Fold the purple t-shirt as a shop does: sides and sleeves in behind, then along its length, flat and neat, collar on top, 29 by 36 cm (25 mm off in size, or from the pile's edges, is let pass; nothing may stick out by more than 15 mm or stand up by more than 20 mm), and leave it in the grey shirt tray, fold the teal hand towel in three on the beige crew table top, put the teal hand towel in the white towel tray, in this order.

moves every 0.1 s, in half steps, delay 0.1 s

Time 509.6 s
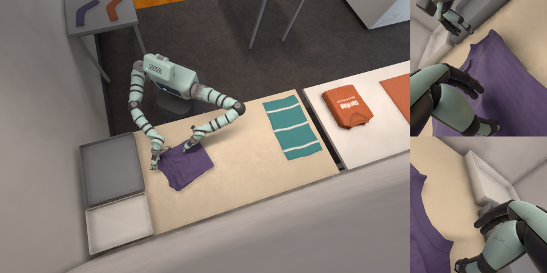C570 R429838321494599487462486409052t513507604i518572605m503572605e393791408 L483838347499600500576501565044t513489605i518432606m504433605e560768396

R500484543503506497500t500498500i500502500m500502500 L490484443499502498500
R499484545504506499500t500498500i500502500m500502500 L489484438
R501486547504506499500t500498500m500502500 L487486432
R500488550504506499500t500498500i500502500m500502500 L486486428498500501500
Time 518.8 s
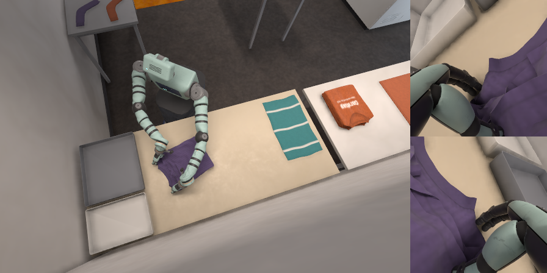C570 R431853331507599508435511425066t513500604i518578605m503578605e401797408 L467853282509599506582489556058t512496604i518426606m504425605e507807360

hold
R498498504 L501496507
R498500504 L501498507t500499501
R500502506 L500498506
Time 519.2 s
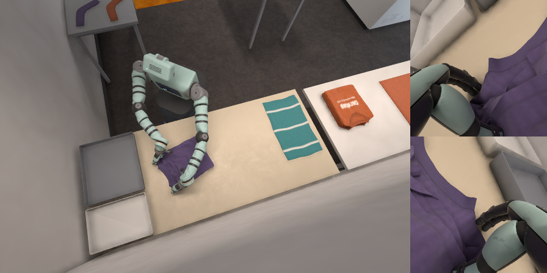C570 R431853331507599508435511425066t513500604i518578605m503578605e401797408 L467853282509599506582489556058t512497604i518426606m504425605e508807360

L500498506
R498500504
Rt500503500i499497500m500498500 Lt500498500i500501500m500503500
Rt500512501i499493501m500496500 Lt501497500i500502500m500502500
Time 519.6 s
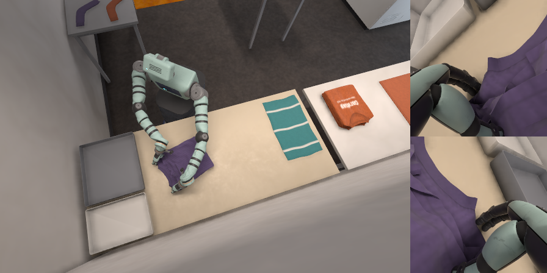C570 R431854331507599508435511425064t513500604i518577605m503577605e402797408 L467854282509599506582489556057t512496605i518426606m504427605e508807360

Rt501524499i499486500m500492499 Lt501485499i500509499m500505499
Rt502530497i500482499m500490499 Lt500499500i500500499m500501500
R498500504t501521497i500488498 Lt501487499i500508500m500507500
Ri500492499m500491500 L498498504t501478496i500515499m500511499
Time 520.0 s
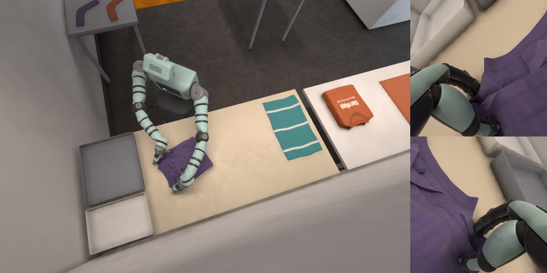C570 R431853331507599508435511425028t514523603i517559604m503568604e402797408 L467853283509599506582489556041t513486604i518433605m504432605e507807360

Rt500505499m500492500 Lt501484497i500512499m500508499
Rt500501500i500499500 Lt500491498i500508499m500507499
Rt500500501 Lt500499500m500505500
Rt499496501i500504500m501500500 Lt500503501i500499500m500501500
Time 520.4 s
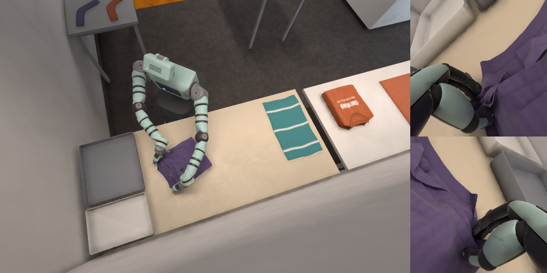C570 R431853331507599508435511425024t514523603i517558604m503562605e402797408 L467854283509599506582489556020t513474602i518443604m504440604e507807360

Rt499489501i500510501m500506500 Lt499511502i500492501m500494501
Rt499484501i500514501m500510501 Lt499515502i500488501m500490501
Rt499484501i500512501m500509501 Lt499515501
Rt500486500i501509500m500507500 Lt500512500m500495500
